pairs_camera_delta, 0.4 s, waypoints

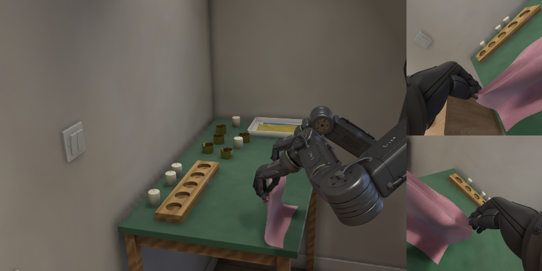R 245 100 1441, -8 92 39, -94 -20 27, 0, tips 15 44 103, 19 52 108, 2 40 104, -10 38 102, -23 73 92. L 174 162 1267, -9 92 39, 94 20 -27, 0, tips 9 -40 102, 18 -38 104, 3 -46 106, -11 -38 102, -23 -40 92. Base. Camera 749, -5 -94 -35

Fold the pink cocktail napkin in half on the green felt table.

R: position x=-44 y=+11 z=+19 rotation rx=+0.0 ry=+0.0 rz=+0.0 thumb thumb_x=+3 thumb_y=+29 thumb_z=-18 index index_x=-4 index_y=-26 index_z=-11 middle middle_x=+2 middle_y=-6 middle_z=-3 ring ring_x=+0 ring_y=+1 ring_z=+0 little little_x=+0 little_y=+0 little_z=+0 | L: position x=-36 y=+16 z=+20 rotation rx=-0.2 ry=-0.1 rz=-0.3 grip=+1 thumb thumb_x=+8 thumb_y=-25 thumb_z=-15 index index_x=-3 index_y=+15 index_z=-9 middle middle_x=+1 middle_y=+11 middle_z=-6 ring ring_x=+0 ring_y=+0 ring_z=+0 little little_x=+0 little_y=+0 little_z=+0 | base forward=+0 left=+0 turn_left=+0.0
